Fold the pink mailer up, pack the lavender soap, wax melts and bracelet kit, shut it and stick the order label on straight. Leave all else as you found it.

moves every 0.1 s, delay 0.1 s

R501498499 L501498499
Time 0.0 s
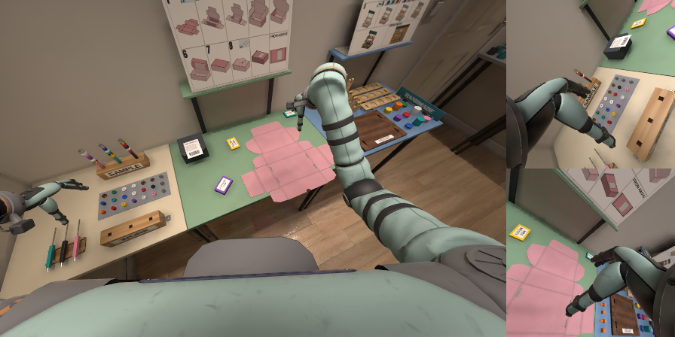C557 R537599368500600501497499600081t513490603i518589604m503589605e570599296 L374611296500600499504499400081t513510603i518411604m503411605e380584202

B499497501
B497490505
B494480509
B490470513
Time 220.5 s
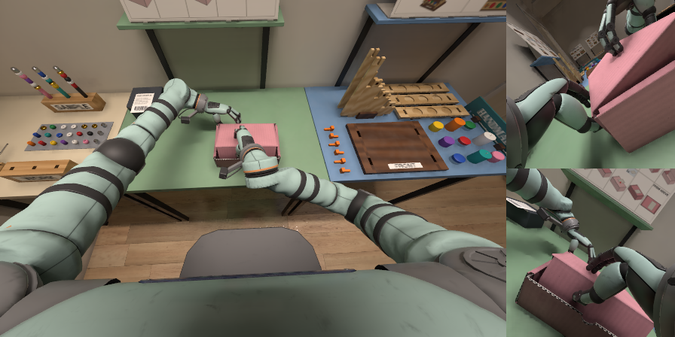C563 R487611330471590533499465594047t513508605i517565605m504569605e568609278 L480623359542589481409541492033t513484605i518438606m503438605e425581299

R502502499482502498500
R501503497482501498500e484499503
R501503496482500499500t500502500e490494510
R501503497484500499500t500498500i500504500m499500500e495493512
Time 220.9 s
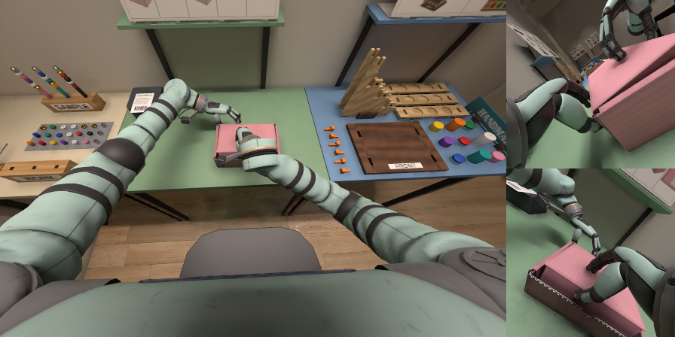C563 R487613329474596511500488599042t513512605i517565605m504569605e562609279 L480624359542589481409541492033t513484605i518438605m503438605e425581299

R501503497488500499500t500497500i500505500m500501500e497493510
R500497499504500500500m500502500e502501498
Rt500498500e502504495 Li500499500
hold
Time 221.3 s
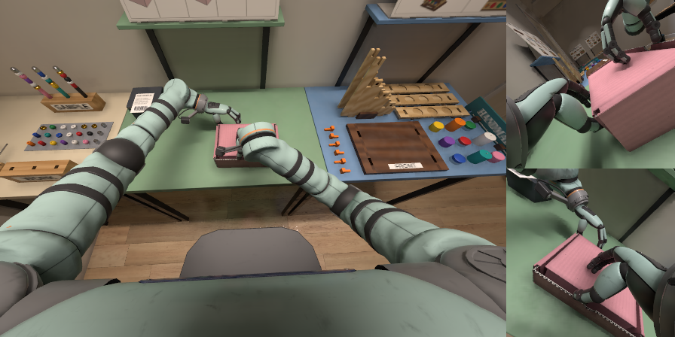C563 R488614328474597505500495600047t513510605i517570605m503570605e561608279 L480624359542589481409541492033t513484605i518438605m503438605e425581298

hold
hold
R501500498494500501500e500496505
R501502496489500501500e500493509 L500499499
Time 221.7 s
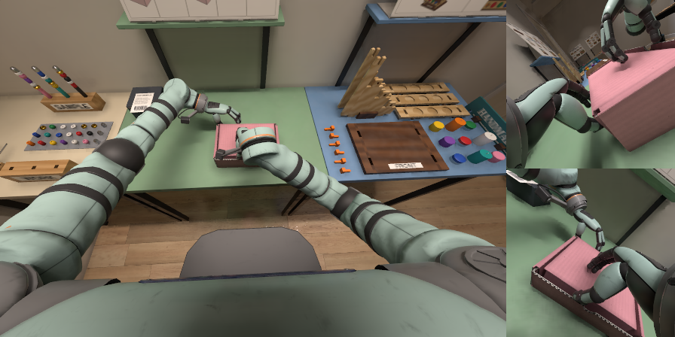C563 R488614327473596500500500600048t513509605i517570605m504570605e561608280 L480624359542589481409541492033t513484604i518438605m503438605e425581299

R500501497492500500500e500494507
Rm500499500
hold
hold
R500501496
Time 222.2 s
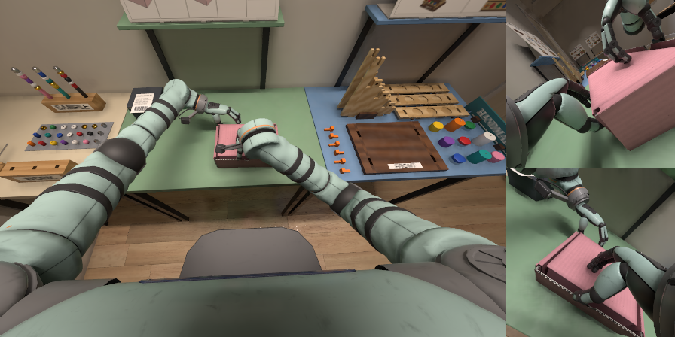C563 R487614327474596496500504600049t513509605i517570605m504571605e561607282 L480624359542589481409541492033t513484604i518438605m503438605e426581299

R500502494501499500500m499498500
R500504494508499500500
R500506494515500500500m499497501
R501507493518500501500m499497501
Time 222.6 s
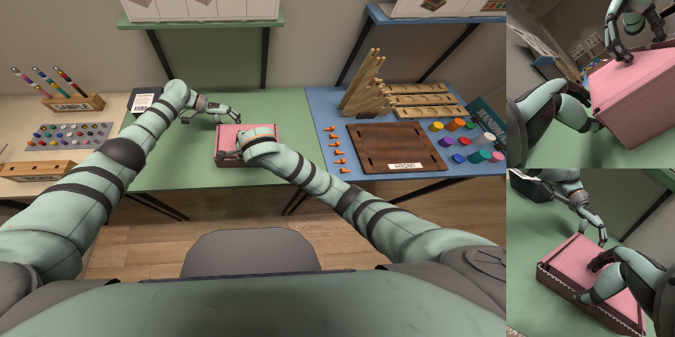C563 R488615326474596508499491600049t513509605i517570605m503571605e564608280 L480624359542589481409541492033t513484604i518438605m503438605e426581299

R501507494517500501500m500497501
R501506498510500501500m500496500 L501499498
R500504503e506496505 L500499497
R500502505m499496500 L500499497
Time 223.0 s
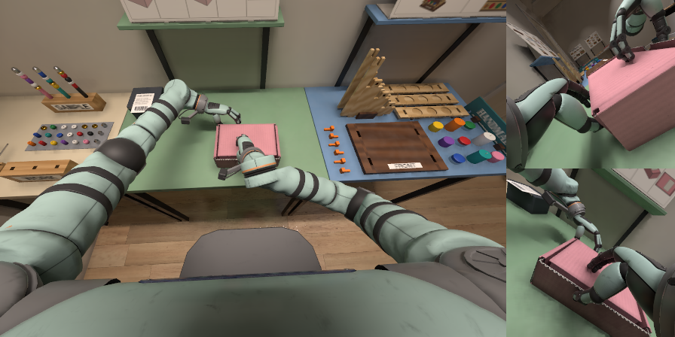C563 R488617326473593525500474597049t513508605i517570605m504569605e569607280 L479624359542589481409541492033t513484604i518438605m503438605e425581299

R499501505m499497501 L500499497
R499502505
R500502504t500505500m499501502 L500498497
Rt500507500m499504502 L500498497500500501500
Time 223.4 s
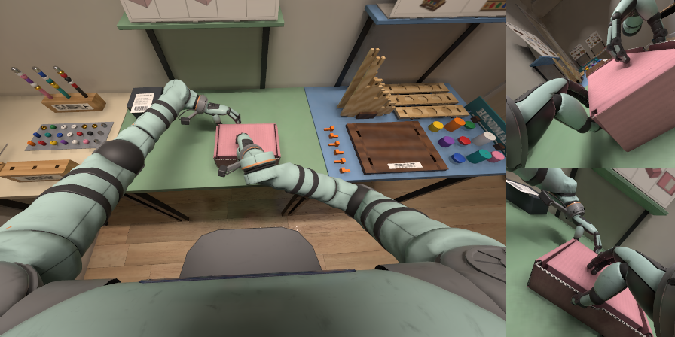C563 R487616328473593524500475597051t512503604i517570605m503564604e569606281 L479624359542589481409541491033t513484604i517437605m503438605e424582298

Rt500509500m499506502
Rt501510500m499507503
Rt501511500m500508503 L501499498i502501501
Rt501511500m500509503 Lt499500500
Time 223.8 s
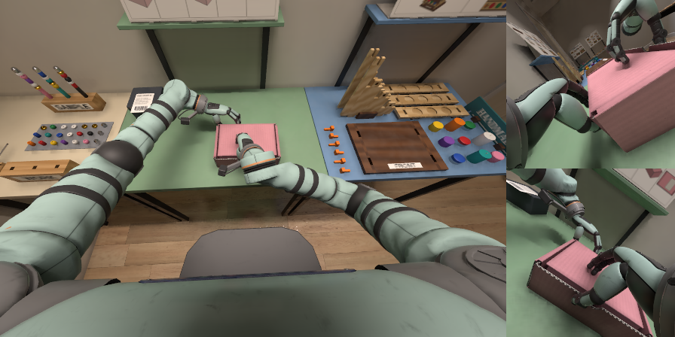C563 R487616328473593524500475597050t512505604i517570605m503564604e569607281 L480624359541589481409540491033t513484604i517438606m503438605e424582298

Rt501511500m500510503
Rt501505500i500497500m500502502
R500502502t500501500i500495500m500500501 L500499497i503500500
Rm500499501
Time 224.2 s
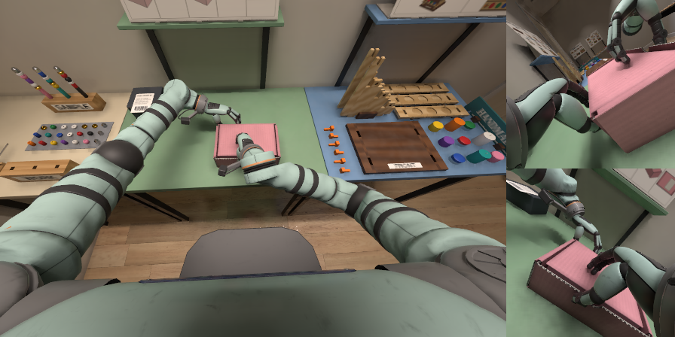C563 R487616328473593524500475597049t513505604i517568605m504564604e569606281 L479624359541589481409540491033t512484604i517438606m503438605e424582298

R500502502t500508500
Rt501525497i500488498m500496500 L500499496i502501499
Rt503540491i500480495m500491498
Rt504542488i500478494m500491498
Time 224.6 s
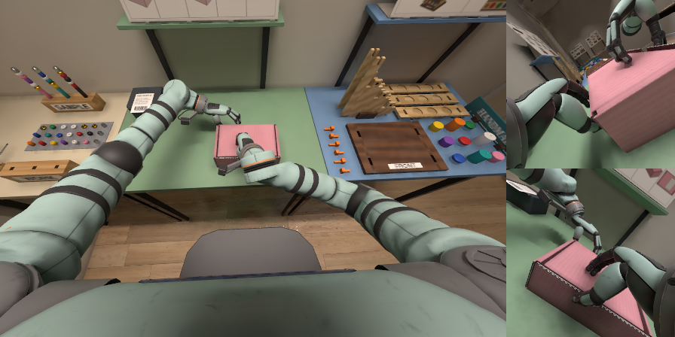C563 R487616328473593524499475597033t513512604i517555604m504560603e569606281 L479624358541589481409540491033t512484604i518438605m503438605e423582298

Ri500485495m500489498
Rt502527493i500497500m499490500 L501499498t501500500
Rt501518496i500507503m499494501
Rt501512498i500512504m499497501
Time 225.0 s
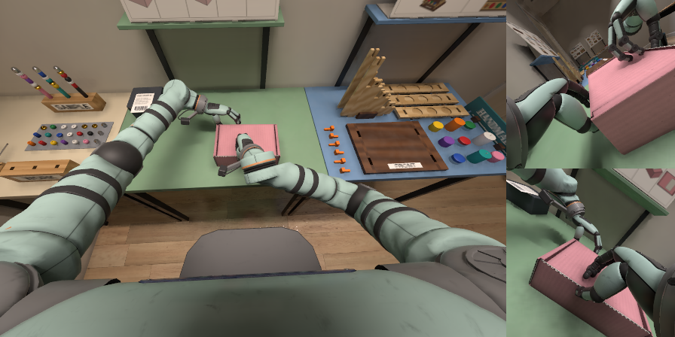C563 R487616328473593524499475597023t513515604i517545601m504557603e569606281 L480624359541589481409540491033t512484604i517438605m503438605e423582298

Rt501510498i500511503m500499501
R502501501t501508499i500509502m500502502 L501499499
R502500498t500502500i500511502m499508503 L501499501i503501501
R501498497t500498500i500512501m499511502 L501498502
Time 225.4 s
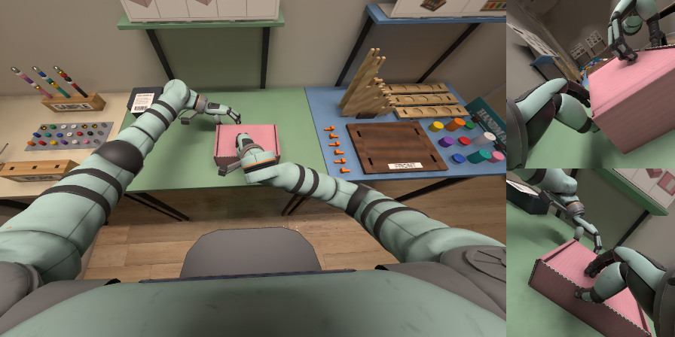C563 R488616327473593524499475597032t513514604i517560605m504559604e569607281 L480624359541589481409540491033t513484604i519438605m503438605e425582298

R501494497t500496500i500510501m499511502 L500494504
R502483498500499499500m500509501 L496477507
R504474501500496498500t500498500m500503500e499493509 L490460508500498501500i498499500
R510479509499488496500e518481520 L481461503499490505500
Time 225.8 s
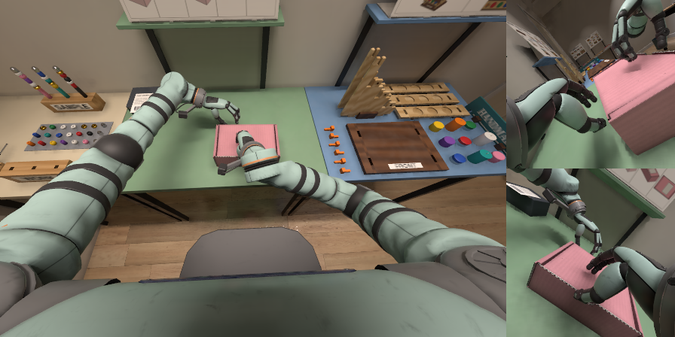C563 R488610327474594523496476597045t513511604i517568606m503569605e568606282 L477615362541589481409540490033t513484604i520438606m503438605e423577300

R517488517499480494500m500499500 L475471497497483509500
R521494521499476493500 L474483492496479510500
R523496522499475492500 L475491490495477511500
R525497521499476492500 L476494489495477511500
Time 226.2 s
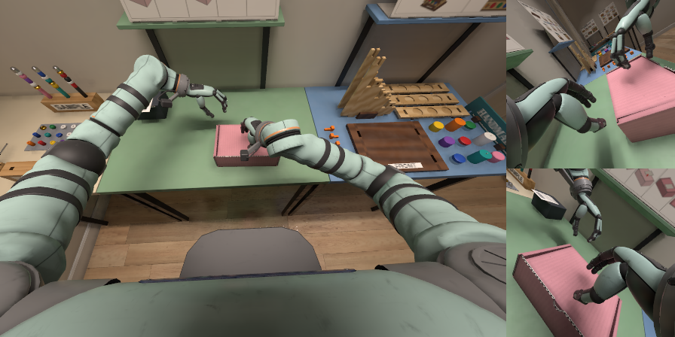C563 R498607336480597512458480588045t513511604i517568606m503568605e585592291 L464606360529595488413521456033t513484604i518438606m503438605e402576292

R526497521499476493500 L475494489495477511500
R526497523498475493500 L474495490496477511500
R525497524498475492500 L473496492497476510500
R524496523499476492500 L472497493498475507500
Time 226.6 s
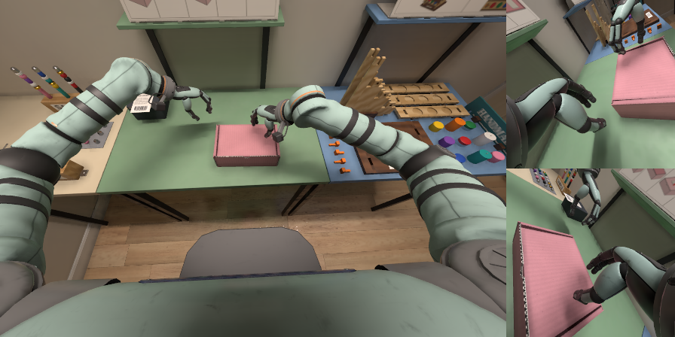C563 R509607346489599503426489567045t513511604i517568606m503568605e596577295 L452605356518598492432506427033t513484604i518438606m503438605e388569284

R523496522499476493500 L471497493500474505500
R522496521499476493500 L471497495502474504500
R523497521499476492500 L470498498503474502500
R523497521499475492500 L470499499505474501500
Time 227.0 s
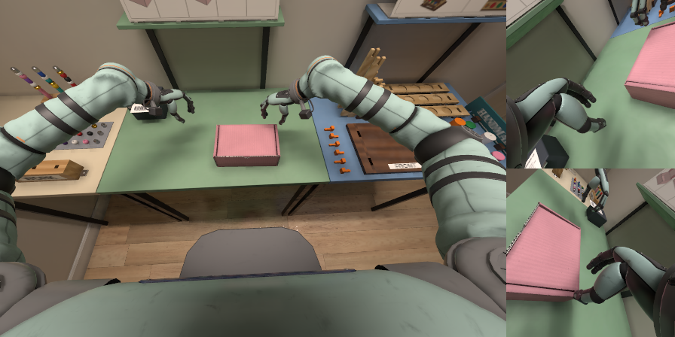C563 R519606355498600500408498540045t513511604i517568606m503568605e596568299 L440605355515599500462506408033t513484604i518438606m503438605e379564276

R522497520499475492500 L471500498506475500500
R521497520499476492500 L471500498507475500500
R519498519500478493500 L471501499508474500500
R511499511500486495500 L470503499510475501500
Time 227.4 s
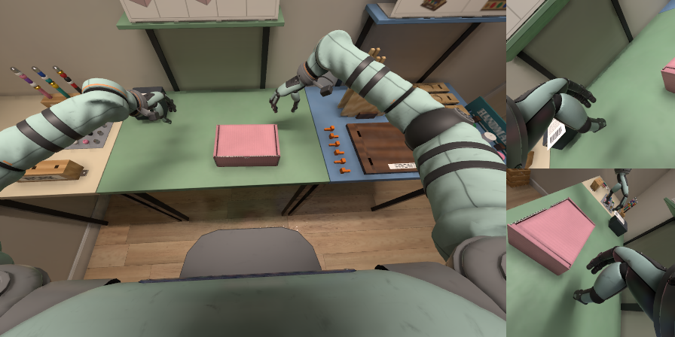C563 R529605364510600499400510502045t513511604i517568606m503568605e587564305 L425605355511598519504518402033t513484604i518438606m503438605e374565267

R504499503 L470504499512477503500
R501498499 L470505499516480505500
L469507501520484507500
L469509502522489509500e504526481
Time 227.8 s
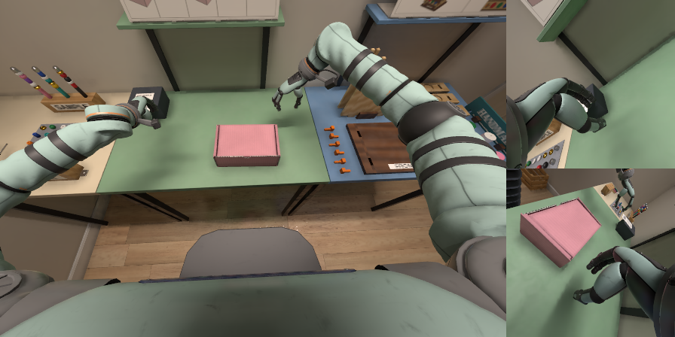C563 R529605365511599500401511500045t513511604i517568606m503568605e586563306 L413608357498591541526540412033t513484604i518437606m503438605e373573259

L470512503523492512500e506527481
L471513503524494513500
L474513504524496513500
L481513506524497513500
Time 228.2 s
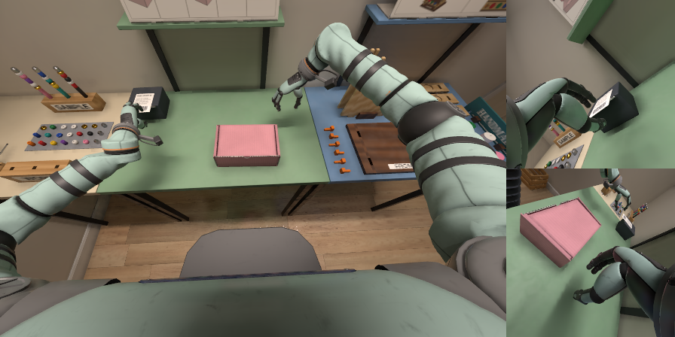C563 R529605365511599500401511500045t513511604i517568606m503568605e586563306 L398613360477566572522575438033t513484604i518437606m503438605e377585251

L489513508523498511500e522531500
L497509505514499506500
L501502501505500502500
hold
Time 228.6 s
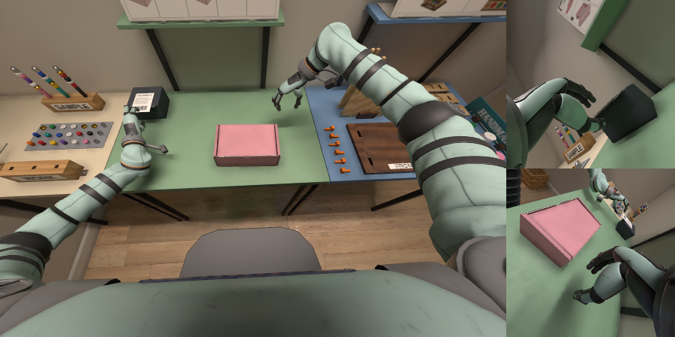C563 R529605365511599500401511500045t513511604i517568606m503568605e586563306 L396615362472551581517586452033t513484604i518437606m503438605e382593250

hold
L498499508t500497500i499504499m500503500
L497500518t500496500i499505499m500501500
L497500520500499501500t501487497i499510498m500504499
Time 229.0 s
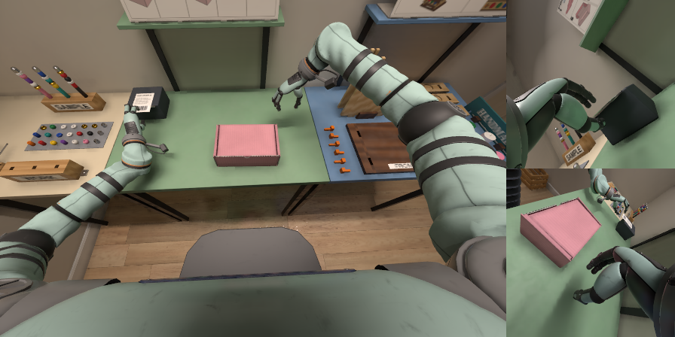C563 R529605365511599500401511500045t513511604i517568606m503568605e586563307 L396616367472551582517586452029t513482604i518440605m503440605e384594254

L497499518t500498500i500501500m500501500
L498497510t500490498i500505499m500504499
Lt499505501i500496501m500500501
hold
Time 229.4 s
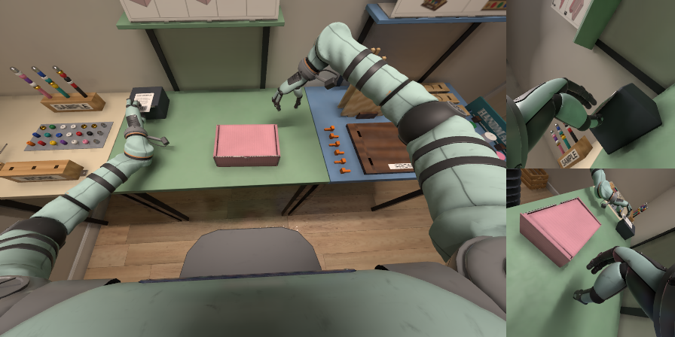C563 R529605365511599500401511500045t513511604i517568606m503568605e586563306 L394616371471551581516586452018t513474603i517445604m503442605e386594257

L500498499
Lt500499501i500502500m500503500
Lt500496501i500505500m500506500
Lt500495500
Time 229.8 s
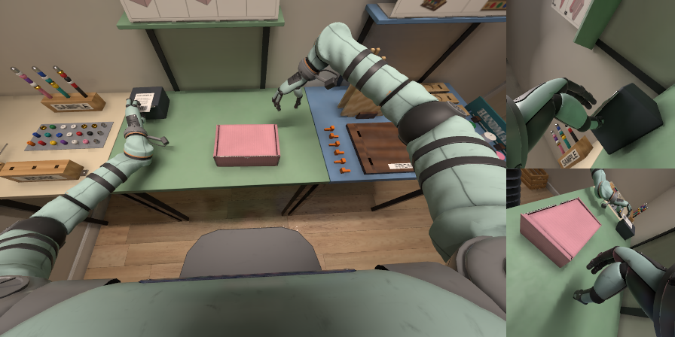C563 R529605365511599500401511500045t513511604i517568606m503568605e586563306 L394616372471551581516586452021t513478605i517444605m503444605e386594258

Lt500495500i500505500m500506500
Lt500494500i500505500m500506500
Li500505500m500506500
Lt500495500i500505500m500506500
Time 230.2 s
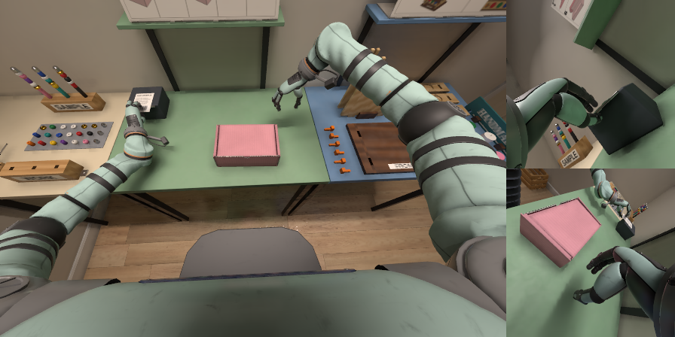C563 R529605365511599500401511500045t513511604i517568606m503568605e586563306 L394616372471551581516586452007t513471605i517450605m503452606e386594258

Lt500494500i500505500m500506500
Lt500494500i500505500m500506500
Lt500494500i500506500m500501500
Lt501496498i500502499m500503498
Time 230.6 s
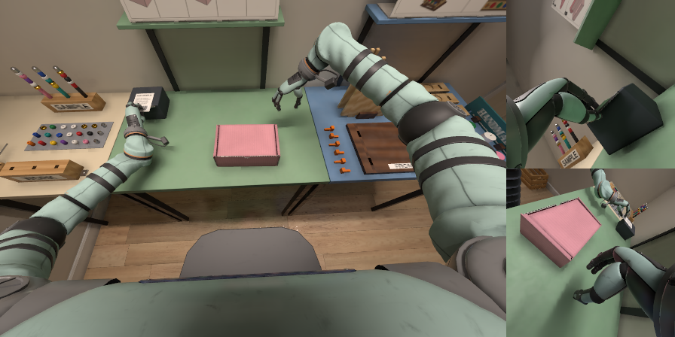C563 R529605365511599500401511500045t513511604i517568606m503568605e586563306 L394616372471550581516586452002t512469606i517454606m503454607e386594258

Lt501492497i500504498m501505497
Lt501491496i500505497
Li500503498
L500499499i500503498
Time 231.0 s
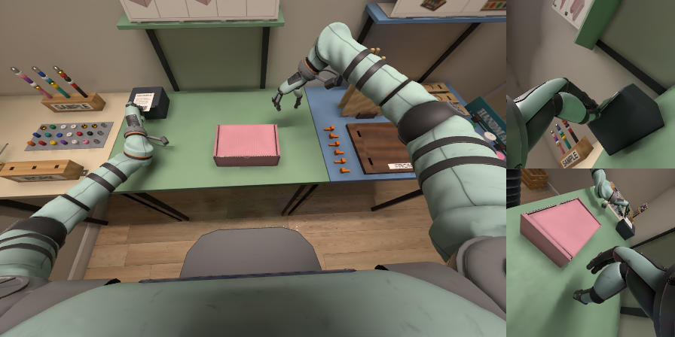C563 R529605365511599500401511500045t513511604i517568606m503568605e585563306 L394615372471550581516586452000t513467604i518456606m504455606e386594258

L499495498i500503497
L499488497
L499477492501500500500t500493498e491491496
L502468487503500500500e488489493
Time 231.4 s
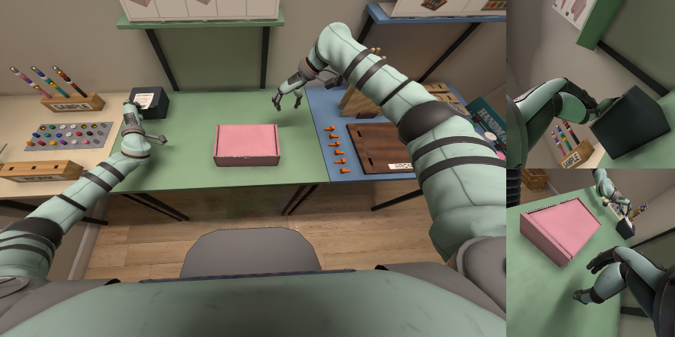C563 R529605365511599500401511500045t513511604i517568606m503568605e586563306 L394611370471550582516587453000t513465604i518456604m504456606e383591256

L511464486504500501500
L523466487503500502500
L537478488502501501500
L547491489502501500500e515515506
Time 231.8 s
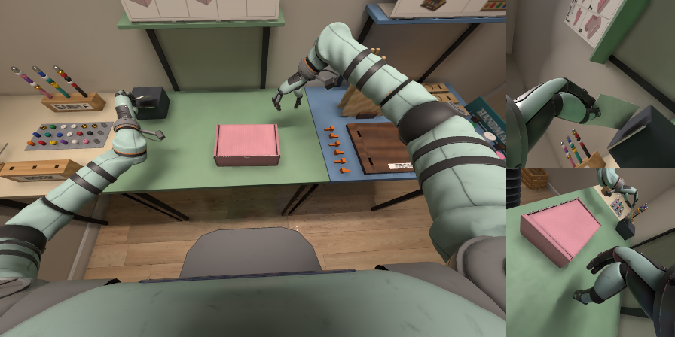C563 R529605365511599500401511500045t513511604i517568606m503568605e586563306 L404598365471546584515589456000t513465604i518455604m504456606e382591254

L550497490e520518509
L550498489501501501500e523520509
L550498490e525520510
L551498491501501500500e528519512
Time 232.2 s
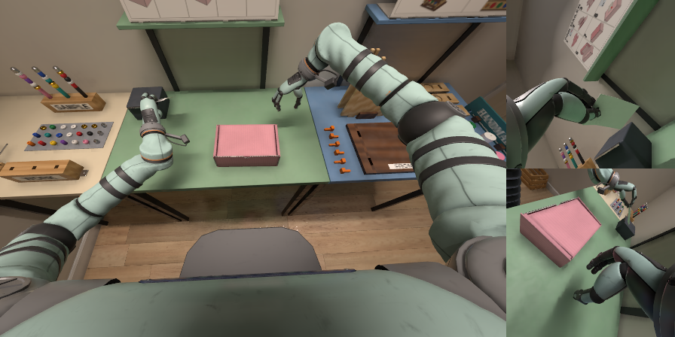C563 R529605365511599500401511500045t513511604i517568606m503568605e586563306 L426597360471545584514589457000t513465604i518455604m504456606e392600257

L550498492501502500500e530517512
L549499492e531516511
L548499491501501500500e532514511
L548498490e533513510
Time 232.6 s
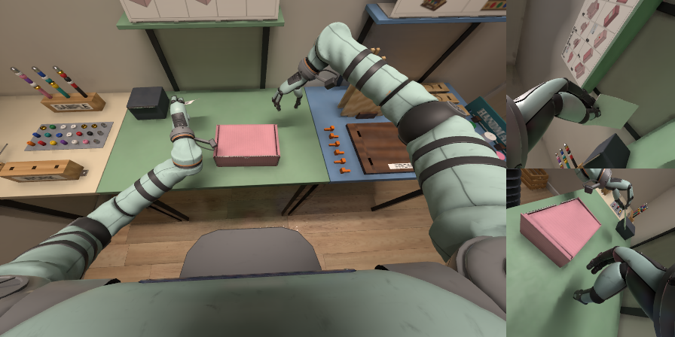C563 R529605365511599500401511500045t513511604i517568606m503568605e585563306 L450597356473544586513590458000t513465604i518455604m504456606e405607262

L548499491501501500500e534511509
L547499492501502501500e534509509
L546498493501502501500e534507509
L546498492e536505509
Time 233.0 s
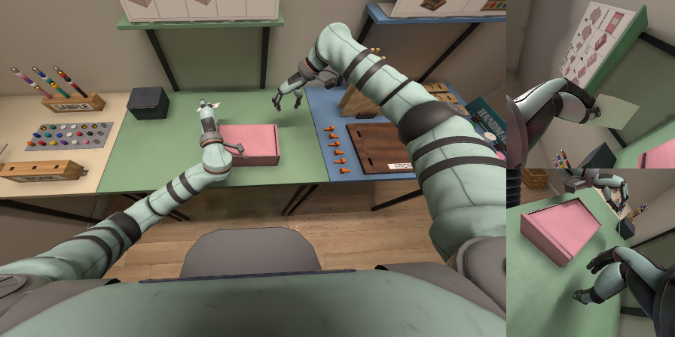C563 R529605365511599500401511500045t513511604i517568606m503568605e585563306 L471597353474542587512591459000t513465604i518456604m504456606e421612265

L547498491501501500500e537503508
L548499491e538502506
L549498490501502500500e540500505
L546498489e537498503
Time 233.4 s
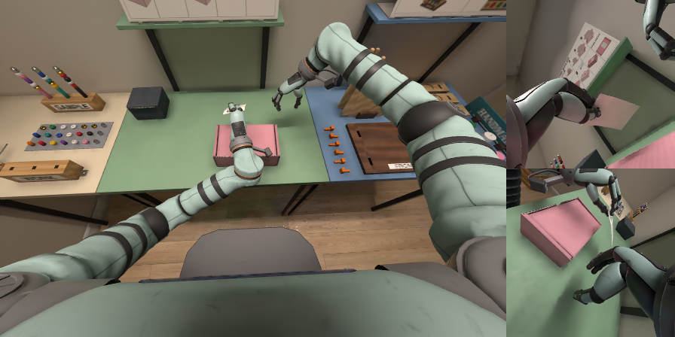C563 R529605365511599500401511500045t513511604i517568606m503568605e585563306 L490597350475541587511591460000t513465604i518456604m504456605e438613268

L528498492
hold
hold
hold
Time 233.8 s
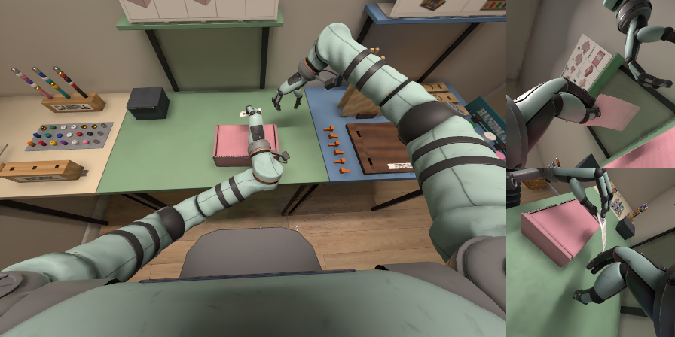C563 R529605365511599500401511500045t513511604i517568606m503568605e585563306 L497597348475541588511591460000t513465604i518456604m504456605e444612268

hold
hold
L499499500
hold
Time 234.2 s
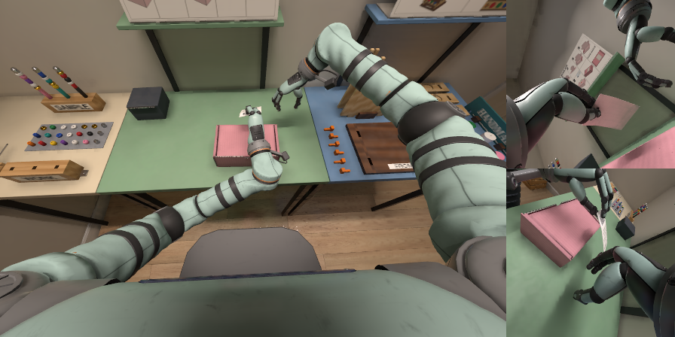C563 R529605365511599500401511500045t513511604i517568606m503568605e585563306 L497597348475541588511591460000t513465604i518456604m504456605e444612268

hold
hold
B496500500
B483500500
B470500499
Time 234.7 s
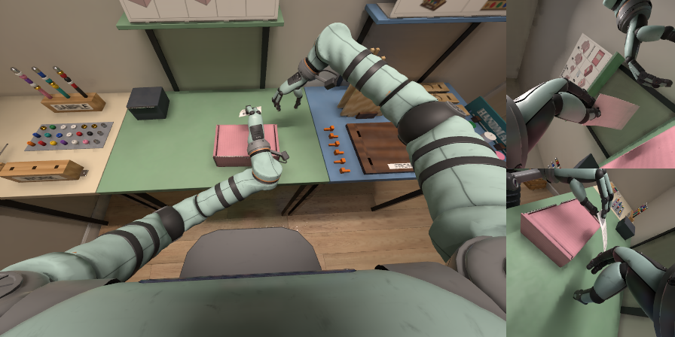C563 R529606364511599499401511500045t513511604i517568606m503568605e586563303 L497598348475542587511591460000t513465604i518456604m504456605e444612265

B465500499
B471499499
B485499500
hold
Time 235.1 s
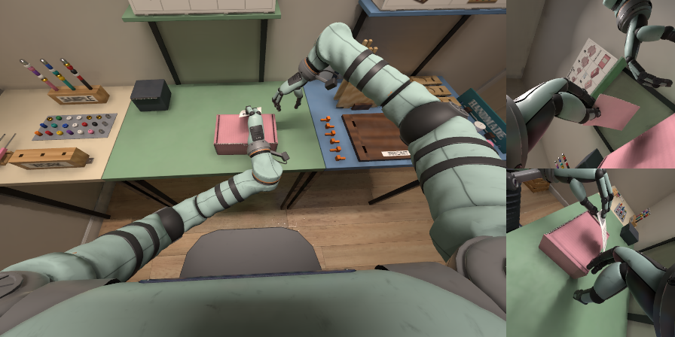C563 R529604366511599501401511500045t513511604i517568606m503568605e585563310 L497596349475540588511592461000t513465604i518456604m504456605e444613271

hold
hold
hold
hold
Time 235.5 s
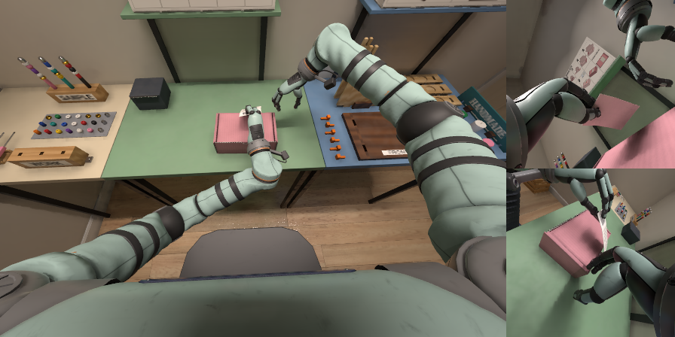C564 R529606364511599499401511500045t513511604i517568606m503568605e585563304 L497598348475542587511591460000t513465604i518456604m504456605e444612266

hold
Li499503499m500504498
hold
hold
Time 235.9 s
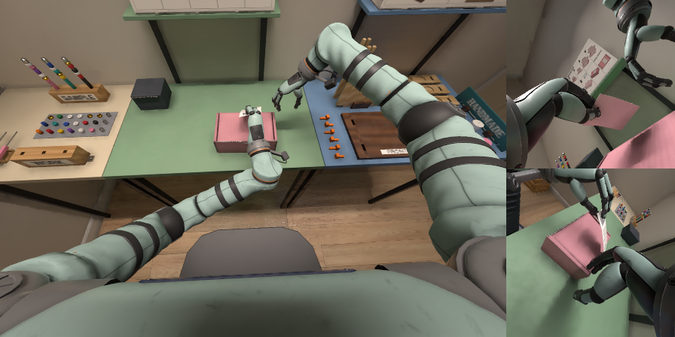C563 R529606365511599500401511500045t513511604i517568606m503568605e585563306 L497597349475541588511591460000t513465604i517455605m504457605e444612268

L499502498500501503500
L500505496500502507500
L501506497500502508500
L502507498500502508500
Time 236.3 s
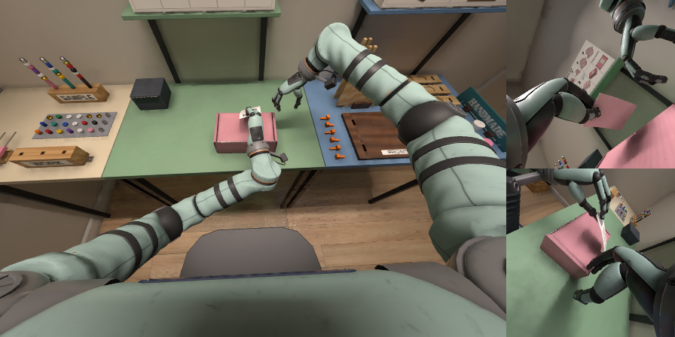C563 R529605365511599500401511500045t513511604i517568606m503568605e585563306 L497599348474540588504592460000t513465604i517455605m504457605e442612268

L501508499499503508500
L501507499499503508500
L500503498500501505500
hold
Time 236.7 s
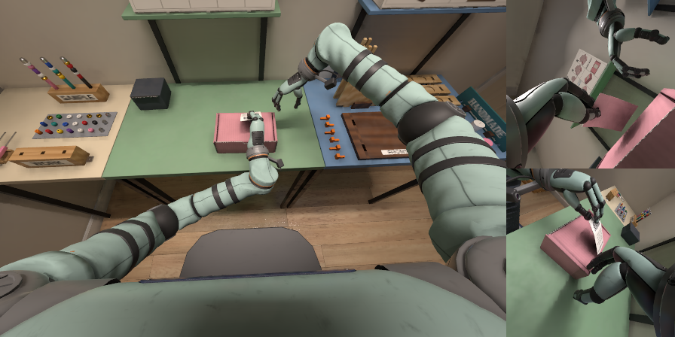C563 R529605365511599500401511500045t513511604i517568606m503568605e585563306 L498603348472537589491591459000t513465604i517455605m504457605e439612269

hold
hold
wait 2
L500498499
hold
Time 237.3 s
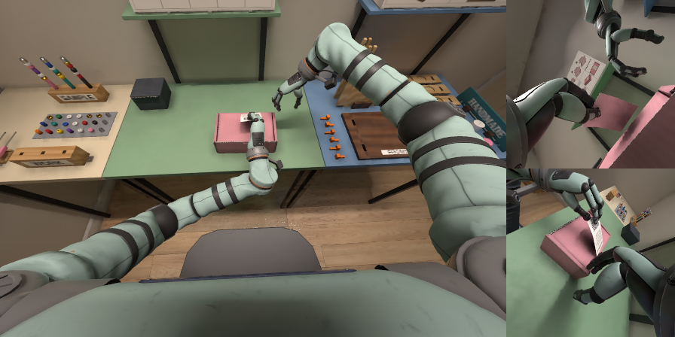C563 R529605365511599500401511500045t513511604i517568606m503568605e585563306 L498603348472537589491591459000t513465604i517455605m504457605e439612269

L500498499
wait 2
R490498499t500503500i500497500m500497500 L498500499500502502500t499495498i500504499m500502499
R480499500t500505500m500499500 L498501499500504504500
R476500500t501516497i500490498m500495499 L498502499500505503500
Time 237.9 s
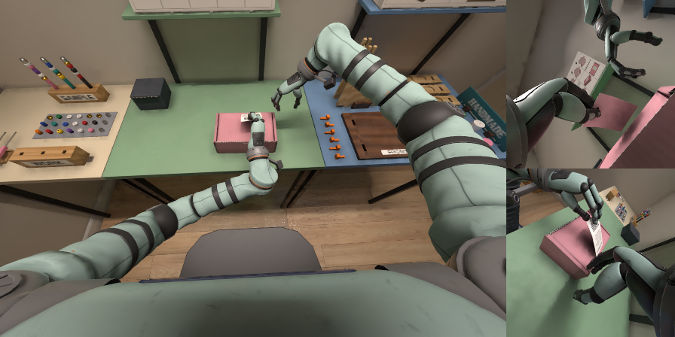C563 R526606365511599500401511500042t513512604i517567606m503567605e582563307 L498603348473536589488591460000t513465604i517455605m504457605e437612270

R475500500t500502500i500498500m500499500 L498503499500504503500
R476499500t501511498i500492498m500494499 L499504498
R476499499t499494502i500503501m500500501 L500504497
R476500498t500495501 L501505496
